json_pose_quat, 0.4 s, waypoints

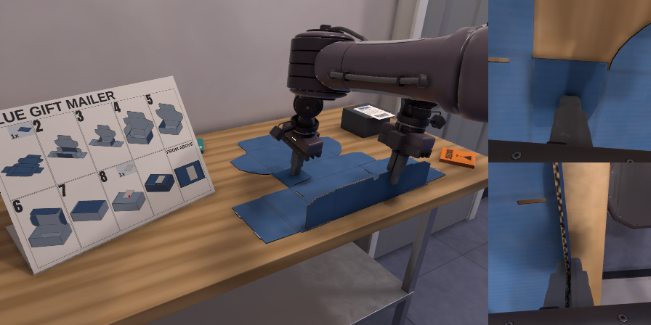R 443 -55 60, -1 21 -98, -100 -1 1, 3. L 638 79 23, 18 -3 -98, 98 3 18, 0. Base. Camera -60 627 498, 77 -43 -46, -49 -87 1
{"right": {"position": [0.443, -0.055, 0.060], "rotation": [0.070, -0.708, 0.699, 0.079], "gripper": 0.003}, "left": {"position": [0.638, 0.079, 0.023], "rotation": [0.075, 0.694, 0.714, 0.053], "gripper": 0.000}, "base": [0.000, 0.000, 0.000]}

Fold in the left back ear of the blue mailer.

{"right": {"position": [0.442, -0.056, 0.054], "rotation": [0.071, -0.708, 0.699, 0.079], "gripper": 0.000}, "left": {"position": [0.636, 0.081, 0.039], "rotation": [0.076, 0.694, 0.714, 0.051]}}
